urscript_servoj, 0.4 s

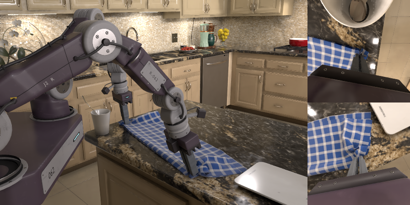R joints -35 55 83 -3 23 6, 499 118 20, 28 17 -94, 52 -85 0, 6. L joints 67 45 100 8 30 138, 242 567 18, 9 5 -99, -52 85 -1, 4. Torso joints 739. Camera 409 -694 480, -3 96 -28, 100 2 -3
servoj([-0.6153, 0.9520, 1.4494, -0.0507, 0.4029, 0.1086]) # right
rq_move(240) # right
servoj([1.1661, 0.7931, 1.7495, 0.1370, 0.5197, 2.4104]) # left
rq_move(246) # left
set_torso([0.739])

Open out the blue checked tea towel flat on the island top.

servoj([-0.6136, 0.9579, 1.4485, -0.0479, 0.4045, 0.1051]) # right
rq_move(239) # right
servoj([1.1638, 0.7957, 1.7529, 0.1237, 0.5123, 2.4235]) # left
rq_move(255) # left
